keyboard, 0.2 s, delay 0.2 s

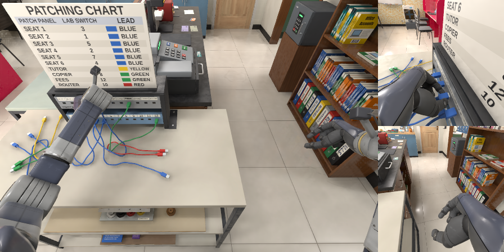R 371 436 345, -45 85 28, 53 0 85, 15, tips 15 25 124, 15 68 125, 6 43 74, -10 40 66, -22 39 59. L -394 500 584, 0 77 64, 100 0 0, 0, tips 15 -37 124, 16 -59 125, 6 -44 72, -10 -40 63, -21 -39 56. Base. Head 0 47. Camera 1494, 0 73 68, 100 0 0

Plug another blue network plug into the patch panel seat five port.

L> d1 q1 middle 0 0 -1 ring 0 0 -2 little 0 -1 -1
